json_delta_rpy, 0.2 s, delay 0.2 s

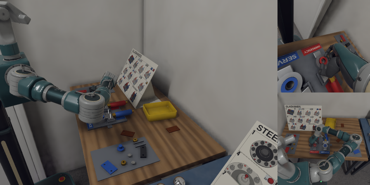R 398 -111 914, -5 -6 -100, -36 93 -4, 15, tips 17 25 107, 17 66 108, 7 45 63, -10 43 56, -22 41 51. Base. Camera 51 -1087 1530, 49 74 -46, 83 -56 -1

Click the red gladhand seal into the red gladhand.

{"arm": {"grip": 0.00}}
